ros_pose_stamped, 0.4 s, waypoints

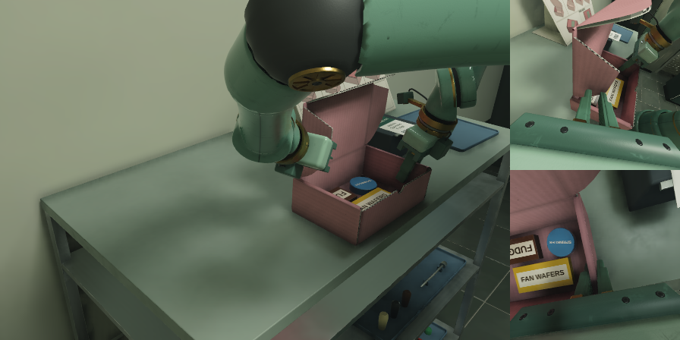R 420 -57 861, 31 -1 -95, -1 -100 0, 9. L 475 174 952, 20 -81 -55, -97 -23 0, 14. Base. Camera 42 743 1290, 64 -62 -45, -70 -72 1
right_pose: {position: {x: 0.4205, y: -0.0573, z: 0.8606}, orientation: {x: 0.988, y: -0.005, z: 0.156, w: 0.002}}
right_gripper: {position: 0.0089}
left_pose: {position: {x: 0.4750, y: 0.1741, z: 0.9521}, orientation: {x: 0.691, y: -0.544, z: 0.373, w: 0.295}}
left_gripper: {position: 0.0141}
base: {forward: 0.0000, left: 0.0000, turn_left: 0.000}

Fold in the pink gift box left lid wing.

right_pose: {position: {x: 0.4214, y: -0.0576, z: 0.8602}, orientation: {x: 0.988, y: -0.004, z: 0.157, w: 0.001}}
right_gripper: {position: 0.0004}
left_pose: {position: {x: 0.4606, y: 0.1951, z: 0.9471}, orientation: {x: 0.690, y: -0.618, z: 0.282, w: 0.251}}
left_gripper: {position: 0.0471}
base: {forward: 0.0000, left: -0.0003, turn_left: 0.000}
